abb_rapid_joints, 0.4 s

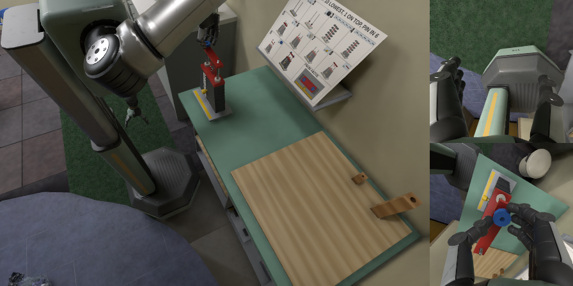R joints 117 -1 -103 100 -71 22 160, 432 89 1156, 2 2 -100, 85 52 3, 29, tips 0 -23 145, 23 17 146, 0 24 147, -23 17 146. L joints 0 28 -106 30 0 6 -90, -21 365 470, -17 -12 -98, 96 -25 -13, 126, tips 0 76 145, 23 -74 147, 0 -74 147, -23 -74 147. Torso joints 857. Base. Camera 103 -677 1701, 23 46 -86, 91 -42 2
T_ROB_R: MoveAbsJ [116.6,-0.6,-103.2,99.7,-71.1,22.3,159.7], vmax, fine, tool0;
T_ROB_R: g_MoveTo 29.1;
T_ROB_R: Set_thumb [0.0,-22.7,145.0];
T_ROB_R: Set_index [23.0,17.4,145.7];
T_ROB_R: Set_middle [0.0,24.1,147.1];
T_ROB_R: Set_ring [-23.0,17.5,145.9];
T_ROB_L: MoveAbsJ [0.0,27.7,-106.0,30.2,-0.4,5.6,-90.2], vmax, fine, tool0;
T_ROB_L: g_MoveTo 126.1;
T_ROB_L: Set_thumb [0.0,75.7,144.9];
T_ROB_L: Set_index [23.0,-74.1,146.5];
T_ROB_L: Set_middle [0.0,-74.1,146.5];
T_ROB_L: Set_ring [-23.0,-74.1,146.5];
Set_torso [857.3];
Set_base [0.0,0.0,0.0];

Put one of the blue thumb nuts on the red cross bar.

T_ROB_R: MoveAbsJ [116.6,-0.6,-103.3,99.8,-71.0,22.3,159.7], vmax, fine, tool0;
T_ROB_R: g_MoveTo 42.0;
T_ROB_R: Set_thumb [0.0,-30.0,145.1];
T_ROB_R: Set_index [23.0,26.7,146.7];
T_ROB_R: Set_middle [0.0,30.3,147.1];
T_ROB_R: Set_ring [-23.0,26.8,146.9];
T_ROB_L: MoveAbsJ [0.0,27.6,-106.0,30.1,-0.4,5.7,-90.2], vmax, fine, tool0;
Set_base [0.0,0.1,0.0];
